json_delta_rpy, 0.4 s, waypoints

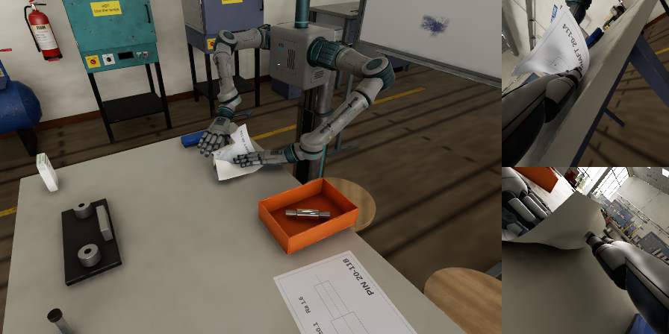R 638 209 876, 25 16 -96, 77 57 29, 27, tips 56 104 74, 26 140 92, 5 150 97, -18 142 92, -39 120 81. L 564 350 829, 34 -23 -91, -61 68 -40, 25, tips 48 -106 74, 28 -140 92, 4 -150 97, -18 -143 91, -39 -120 81. Camera 1102 1032 1492, -48 -65 -59, -80 60 -2

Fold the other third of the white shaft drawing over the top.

{"right": {"position": {"x": -8.8, "y": -30.1, "z": -1.7}, "rotation": {"roll": -0.1, "pitch": -3.3, "yaw": -2.0}, "thumb": {"thumb_x": 0.4, "thumb_y": 0.5, "thumb_z": 0.6}, "middle": {"middle_x": 0.0, "middle_y": 0.1, "middle_z": 0.2}, "ring": {"ring_x": 0.1, "ring_y": -0.5, "ring_z": -0.3}, "little": {"little_x": 0.0, "little_y": -0.1, "little_z": 0.1}}, "left": {"position": {"x": -0.5, "y": 1.0, "z": -7.6}, "rotation": {"roll": 1.3, "pitch": 0.6, "yaw": -0.2}, "grip": 0.27, "thumb": {"thumb_x": 2.0, "thumb_y": 2.6, "thumb_z": 3.5}, "index": {"index_x": -1.0, "index_y": 3.0, "index_z": 3.0}, "middle": {"middle_x": 1.0, "middle_y": 1.0, "middle_z": 1.8}, "ring": {"ring_x": 0.0, "ring_y": -0.1, "ring_z": 0.2}, "little": {"little_x": 0.0, "little_y": 0.8, "little_z": 0.8}}}
